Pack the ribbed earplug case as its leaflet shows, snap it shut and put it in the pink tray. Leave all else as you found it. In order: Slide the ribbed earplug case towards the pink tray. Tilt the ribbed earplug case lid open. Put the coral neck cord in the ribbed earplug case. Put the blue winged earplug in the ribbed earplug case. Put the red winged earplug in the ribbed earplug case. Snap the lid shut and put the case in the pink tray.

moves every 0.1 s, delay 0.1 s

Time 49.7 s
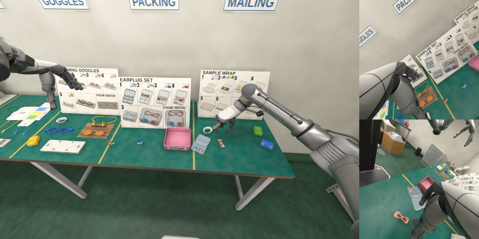C543 R553636375500600499403499477024t515521624i517575623m507547580r489544571e614588307 L398568355500600500495500400104t509510633i525388635m506387635r489387631e350570275 E503543

hold
Rt501503499i500503500
R498499499500502500500t500499500i499506500
R493498498500506500500t499495501i499509501
R487497496500510500500t498491505i499510505
R483496495500514500500t497486508i500510508
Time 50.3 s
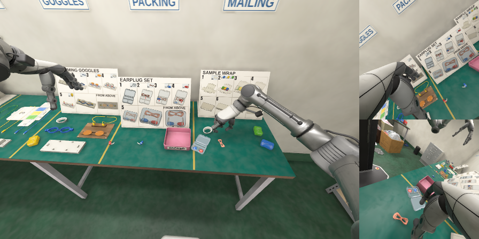C543 R551636375500600499402500481026t515521623i517581624m507547580r489544572e614588306 L398568355500600500495500400104t509510633i525388635m506387635r489387631e350570275 E503543

R481496495500516500500t497489510i500510510
R481496495501516500500t498491506
R481496495501516501500t499494503i500508503
R481496495501517501500t499495501
R480495495500517500500t499498500
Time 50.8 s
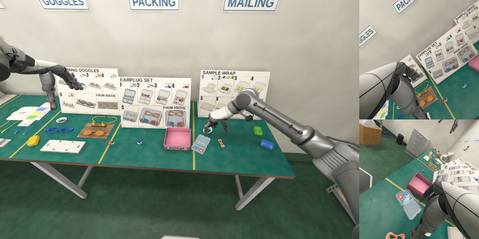C543 R541634373500600499400500510050t511505634i516596635m507547580r489544572e616592303 L398568355500600500495500400104t509510633i525388635m506387635r489387631e350570275 E503543

R480495495500516500500t500499500
R481496495501516501500
R482497496501515501500
R485497496501513500500
R489497497500510500500
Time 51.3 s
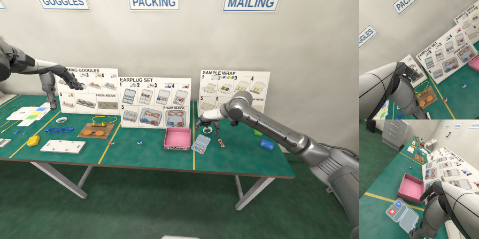C543 R530632371500600499408500540054t511503634i516600635m507547580r489544572e614596301 L398568355500600500495500400104t509510633i525388635m506387635r489387631e350570276 E503543

R494498498500505501500
R498499498
hold
R501499499
hold
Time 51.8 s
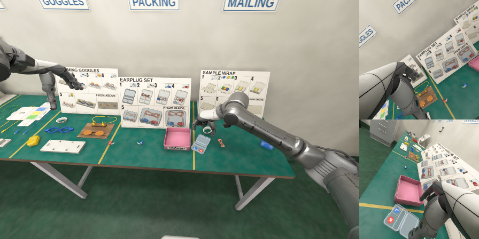C543 R526632371499600499412500548054t511503634i516600635m507547580r489544572e612599301 L398568355500600500495500400104t509510633i525388635m506387635r489387631e350570276 E503543

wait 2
R502500499
hold
R501499499500501500500
R501499499
hold
R502501500
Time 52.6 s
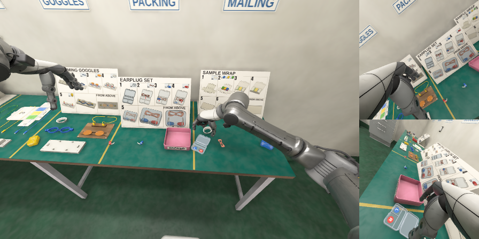C543 R527632371499600499413500549054t511503634i516600635m507547580r489544572e612599301 L398568355500600500495500400104t509510633i525388635m506387635r489387631e350570276 E503543

R504507504496500502500
R506514508492501505500
R508520513488503507500
R510524516486503508500
R510524515487502508500
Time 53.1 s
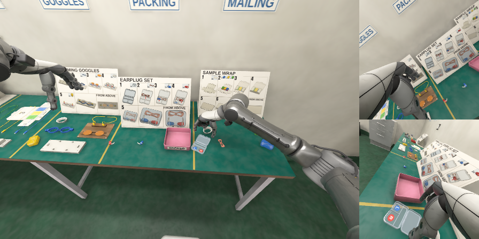C543 R528636373495599491413500550054t511503634i516600635m507547580r489544572e610599302 L398568356500600500495500400104t509510633i525388635m506387635r489387631e350570276 E503543

R508521512490502507500
R505518507493502504500
R503516503497501502500
R502515500
R501514499500500500500
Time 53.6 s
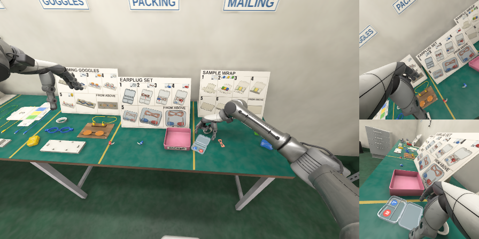C543 R531649379483594471415500553054t511503634i516600635m507547580r489544572e604602305 L398568355500600500495500400104t509510633i525388635m506387635r489387631e350570275 E503543

R501508499
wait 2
Rt500499500
Rt500503500i500496500
Rt501504500i500495500
hold
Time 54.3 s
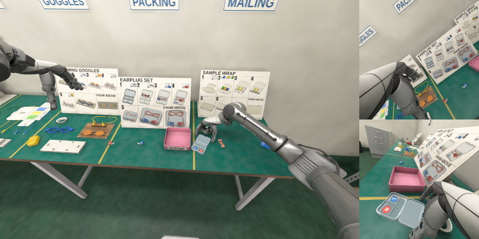C543 R532653379483594471415501553054t511502634i516599635m507547580r489544572e603603305 L398568355500600500495500400104t509510633i525388635m506387635r489387631e350570276 E503543

Rt501505500i500495497
Rt501505499i500495496
Rt501505498i500495495
Rt501504499i500499499
Rt500505501i501496501m500500498r500500498
